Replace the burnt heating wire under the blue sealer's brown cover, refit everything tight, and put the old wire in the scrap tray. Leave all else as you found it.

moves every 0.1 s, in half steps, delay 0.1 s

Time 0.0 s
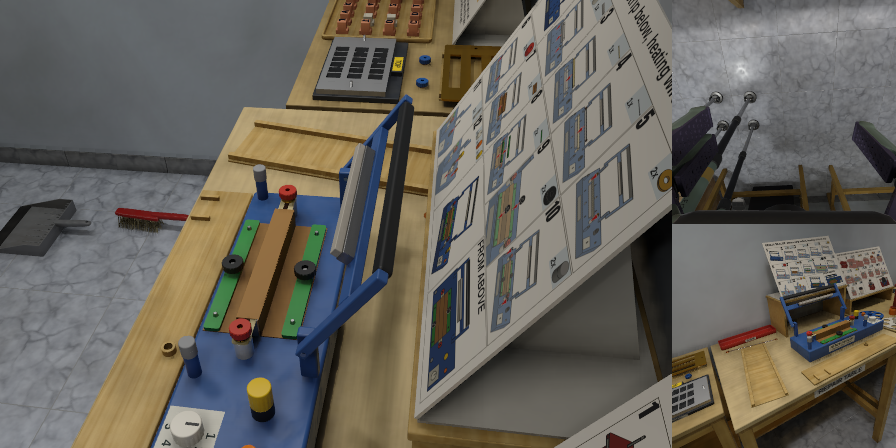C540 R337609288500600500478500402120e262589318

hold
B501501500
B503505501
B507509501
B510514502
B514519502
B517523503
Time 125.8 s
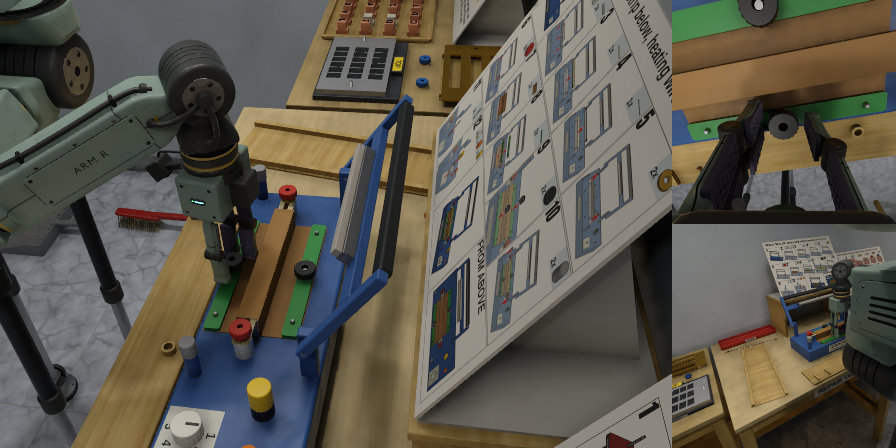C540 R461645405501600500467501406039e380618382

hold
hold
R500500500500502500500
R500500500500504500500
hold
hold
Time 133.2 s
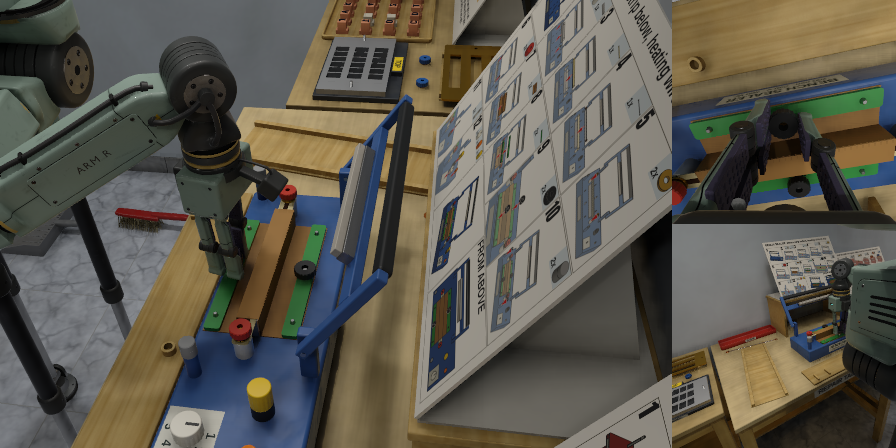C540 R462644404501600501534499594025e381619382

R500500500e494484501
R500496498
hold
hold
hold
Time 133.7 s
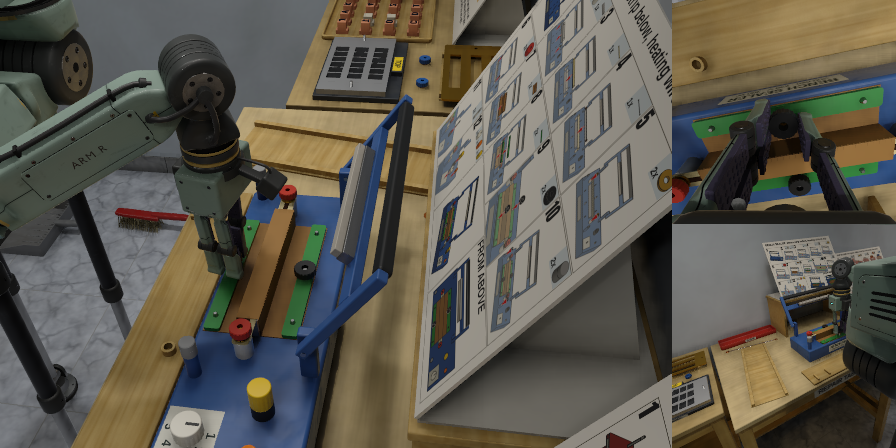C540 R461644404501600501534499594025e380616382

hold
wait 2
R500496500e500488500
R500492500e495476497
R500490500e492470500
R500488500
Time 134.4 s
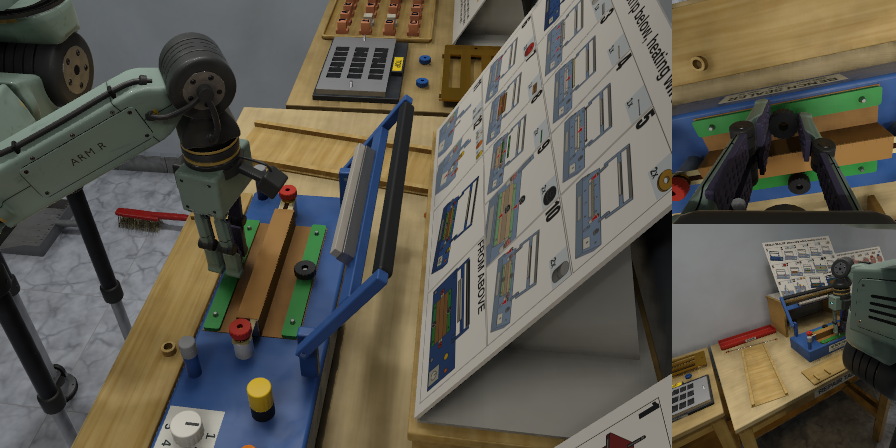C540 R462643404501600501534499594025e379613382

R500488500e494474501
R500488500500502500500e491464502
R498486498500510500500e487450505
R500486500500520500500e484448507
R498484502500526500500e482442508
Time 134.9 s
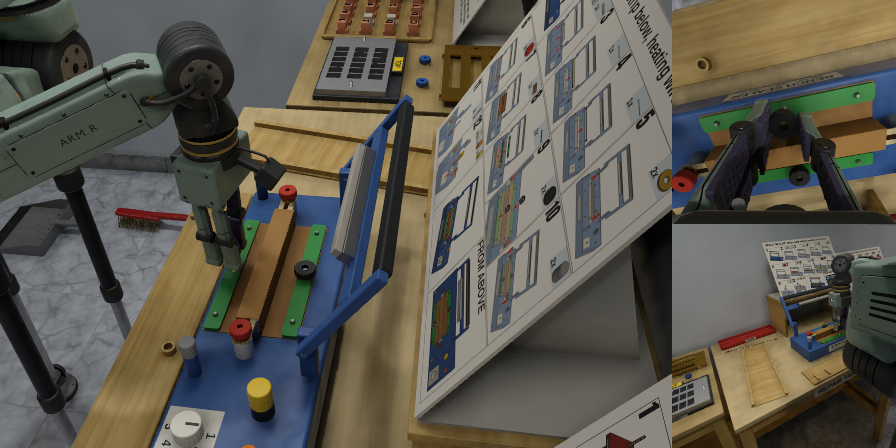C540 R461640404501600501538499593025e377604382

R491486502500528500500e477442511
R487490503500530498500e474446515
R485494505502530500500
R483496504502530500500e479480510
R483500504500532500500
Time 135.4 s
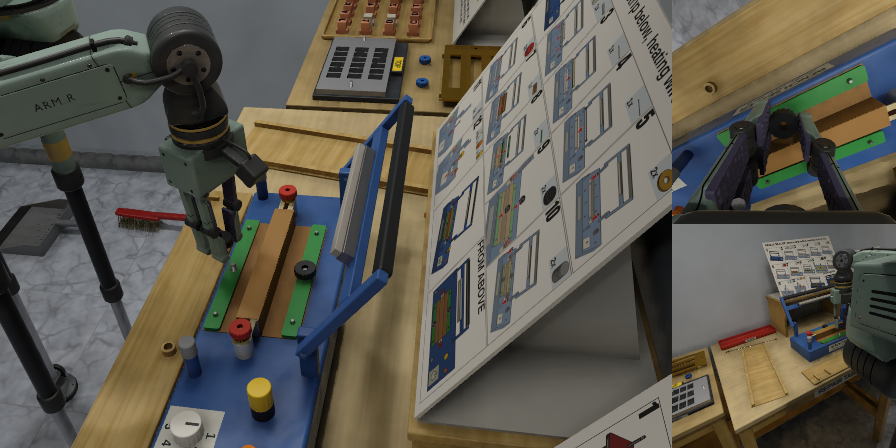C540 R459636405501600501561499579025e372590385

R483500504500532500500
R483500504500534500500
R483502504500534500500e479486510
R483502504500534500500
R481502504502534500500
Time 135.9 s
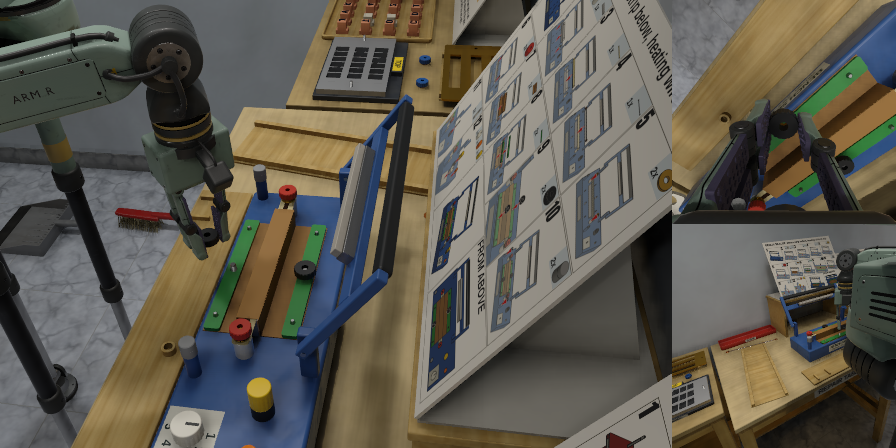C540 R454637406501600500583499556025e366587388

R480500506502536500500
R480500506500538502500e482498506
R480502508500536502500
R480502508500538500500
R482500506500538500500
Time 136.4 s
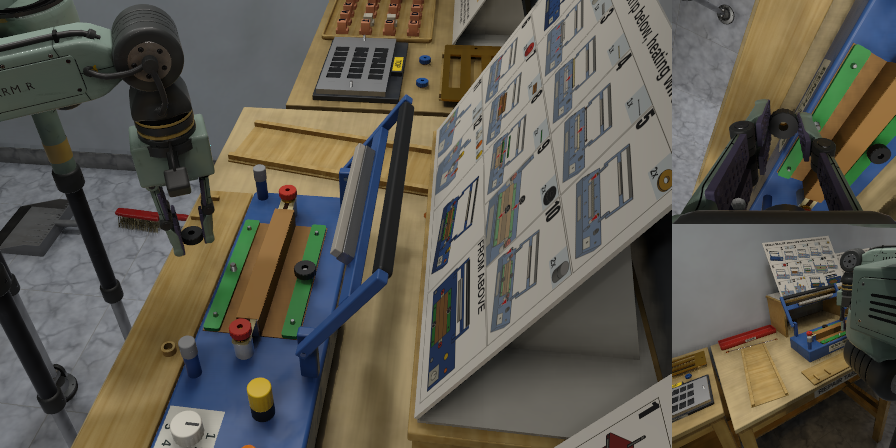C540 R449637408501600500597499525025e360585390

R482502506500536502500e481482512
R482504508502536500500
R480508508502538500500
R482508506500538500500e481484514
R487510505500536500500
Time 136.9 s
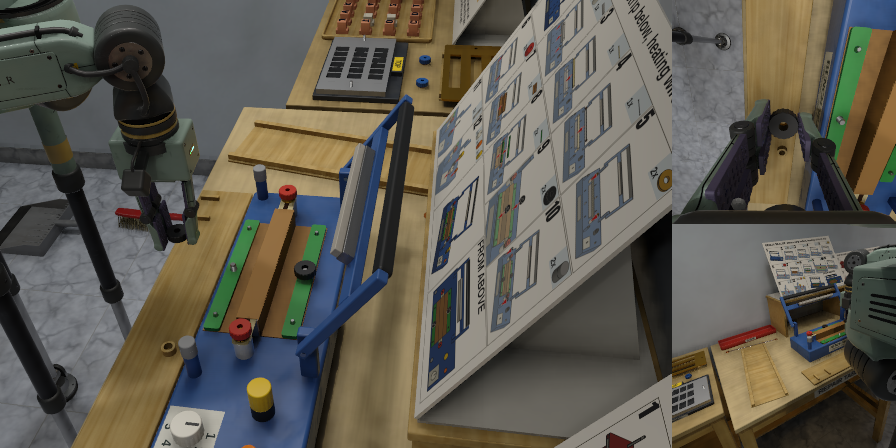C540 R444638410501600500599499489025e354582393

R489514504500536500500
R491516502500536500500e492508500
R494518501500536500500e498522491
R496520499500536500500
R498520500500534502500
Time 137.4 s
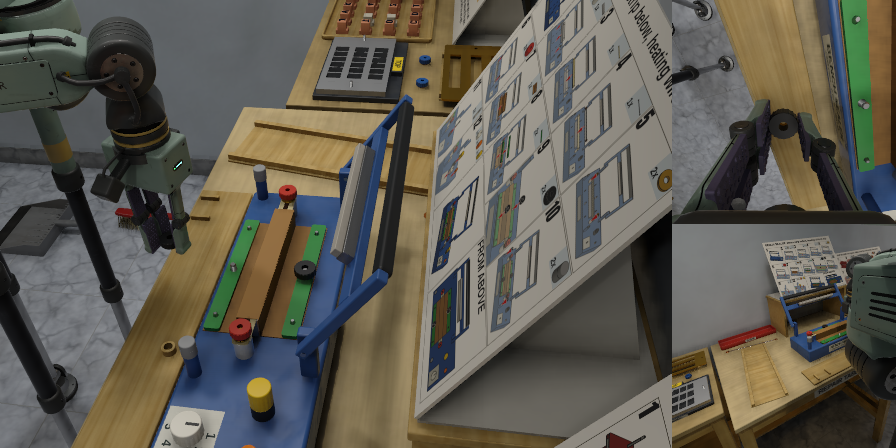C540 R441642411501600500589499455025e351582394

R500520500500534502500
R500520502500534500500
R498518500500532498500
R498516500500532500500e497490505
R498516500500532500500
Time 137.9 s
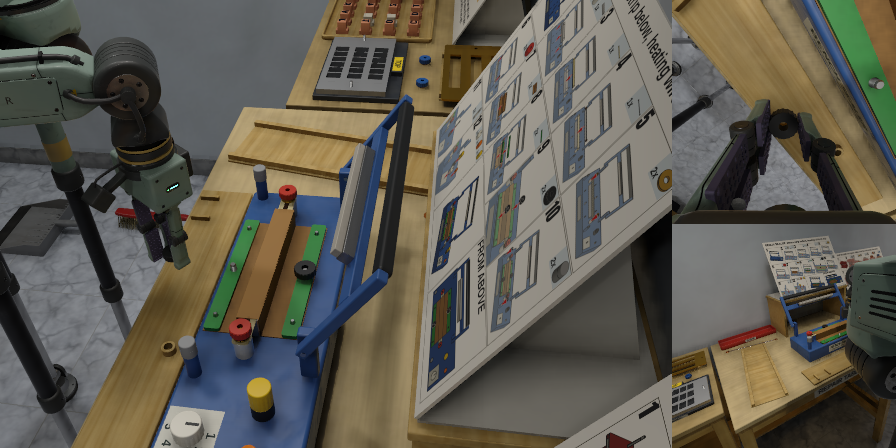C540 R440647411500600500570500429025e351582394

R500516500500530500500e501512496
R500516500500528500500e501532488
R500516500500528500500
R500516500500528500500
R500514500500526500500
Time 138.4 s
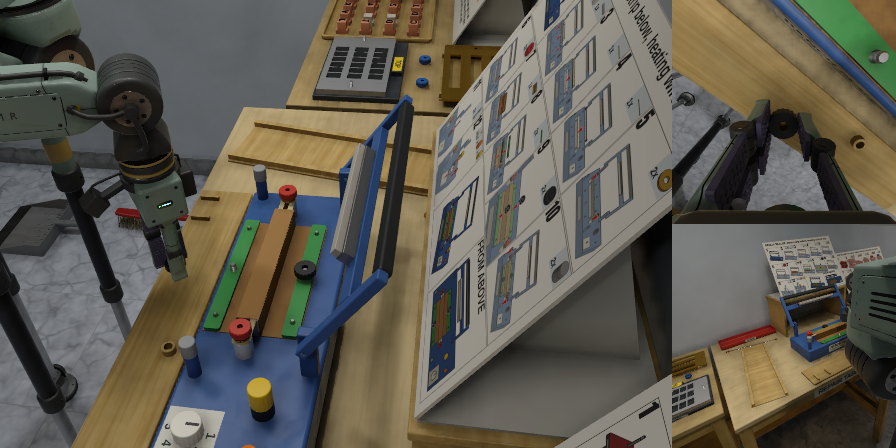C540 R440652411500600500547500412025e352585393

R500512500500524500500
R500512500500522500500
R500512500500512500500
R500510500
R502510500
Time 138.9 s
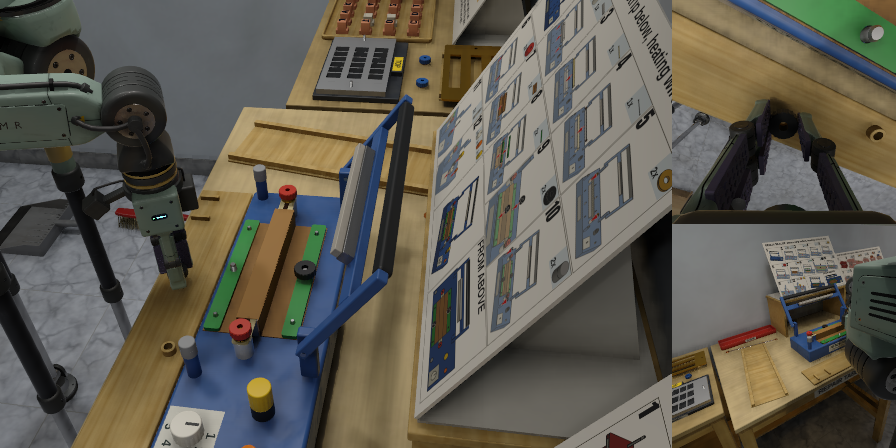C540 R440656411500600500528500404025e352585393

R502508500
R500506500
hold
R500500500
hold
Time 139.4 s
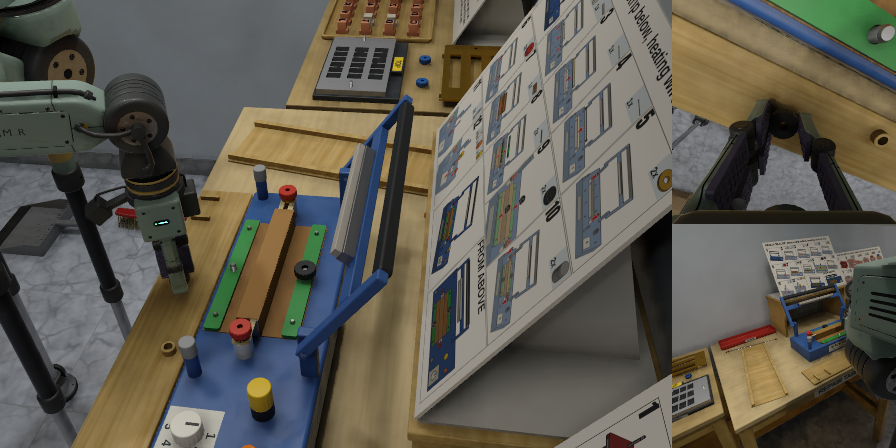C540 R440657411500600500528500404025e352586393

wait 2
R500502500
R500504500
R500506500
R500506500
R500506498
R500506498
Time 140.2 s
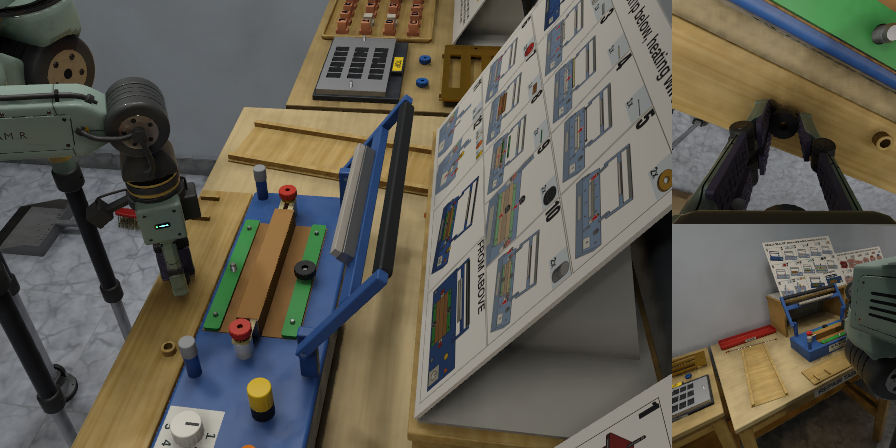C540 R440659411500600500528500404025e353586392

R500506500
R500506500
R500506500
R498506500
R498506502
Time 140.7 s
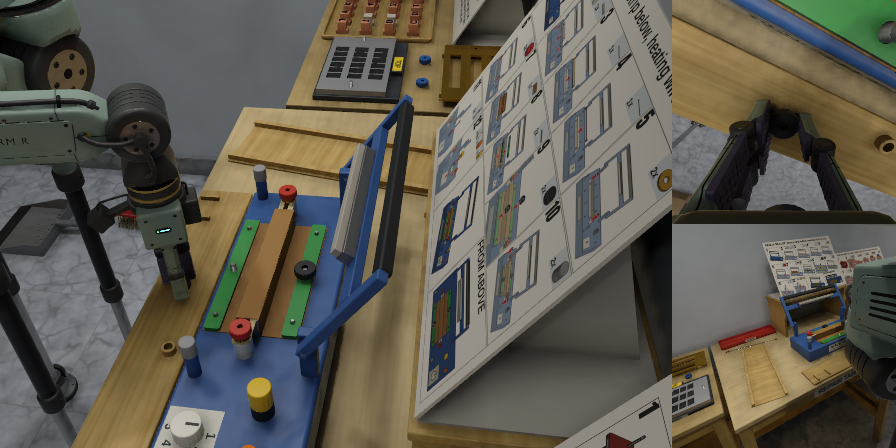C540 R440661410500600500528500404025e353587392

R500506500
R500500500
hold
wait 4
R500500500500500500515
R500500500500500500514
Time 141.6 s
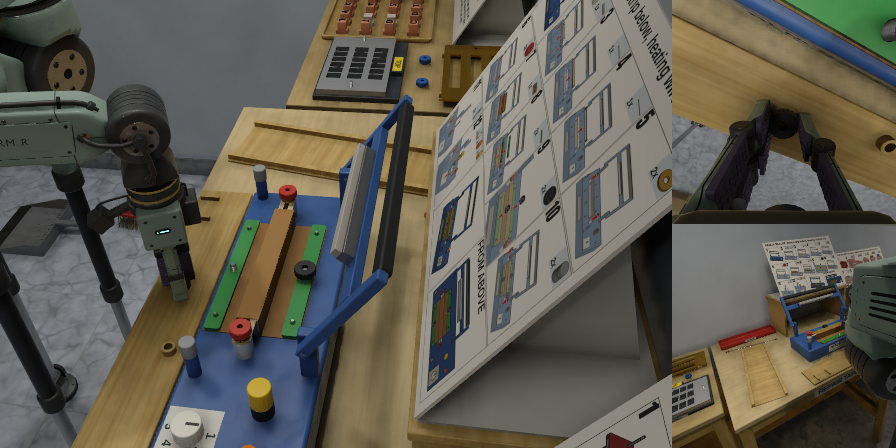C540 R440661410500600500528500404025e353587392

hold
hold
hold
hold
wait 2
R500492502
